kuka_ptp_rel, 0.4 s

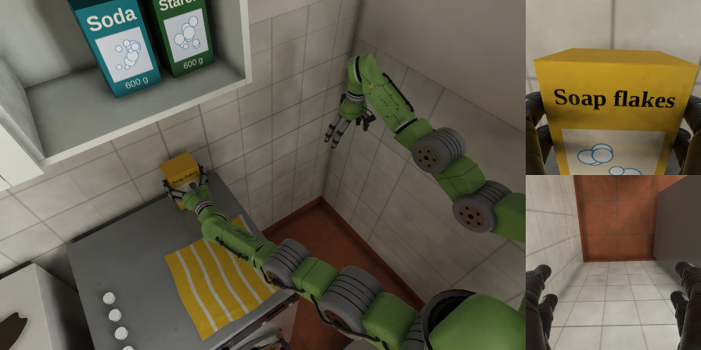R joints 0 56 43 13 121 146 31, 681 -197 222, 0 0 -100, 0 100 0, 126, tips 18 -74 147, 18 74 147, -18 74 147, -18 -74 147. L joints 15 66 -12 17 143 -25 -43, 901 347 131, 100 0 -7, 0 -100 1, 111, tips 18 63 147, 18 -63 147, -18 -64 147, -18 64 147. Torso joints 689. Camera 158 479 1000, 53 -33 -78, -55 -83 -3

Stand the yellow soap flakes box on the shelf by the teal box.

R: PTP_REL {A1 0.00, A2 -0.08, A3 0.14, A4 -0.02, A5 -0.03, A6 0.05, A7 -0.04}
L: PTP_REL {A1 0.01, A2 0.26, A3 -0.10, A4 -0.37, A5 0.47, A6 -0.21, A7 -0.40}
L: GRIP(73.1)
L: SET_thumb({thumb_x 0.0, thumb_y -14.2, thumb_z 2.8})
L: SET_index({index_x 0.0, index_y 29.5, index_z 0.2})
L: SET_middle({middle_x 0.0, middle_y 29.1, middle_z 0.7})
L: SET_ring({ring_x 0.0, ring_y -28.8, ring_z 0.7})
